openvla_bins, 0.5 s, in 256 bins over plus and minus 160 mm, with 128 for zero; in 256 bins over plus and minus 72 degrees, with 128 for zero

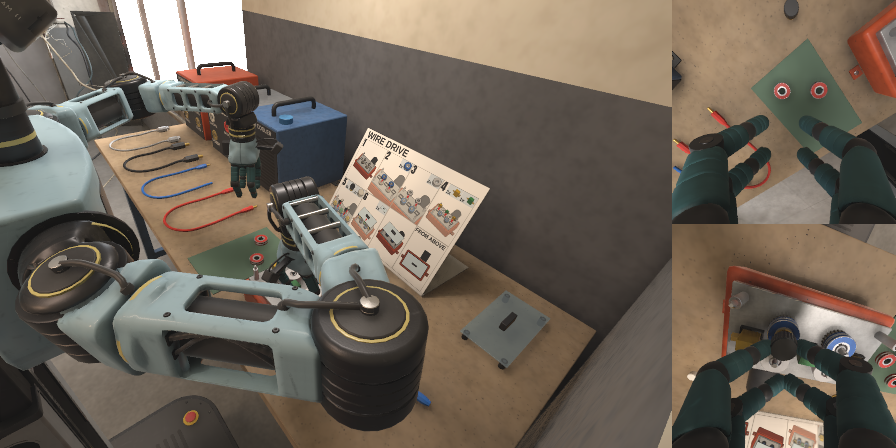R -65 125 696, 0 73 68, -83 -38 40, 18, tips 19 -17 130, 19 17 131, -19 5 126, -19 -5 126. L -223 -91 881, -6 81 59, 1 59 -81, 28, tips 19 22 131, 19 -22 131, -19 -21 131, -19 22 131. Base. Camera 1456, 6 -81 -58

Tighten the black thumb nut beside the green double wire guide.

128 129 127 128 135 134 7 128 128 128 128 128 128 128 128 128 128 128 128 128 128 128 128 128 128 64 128 128 128 128 128 128 128 128 128 128 128 128 128 128 128
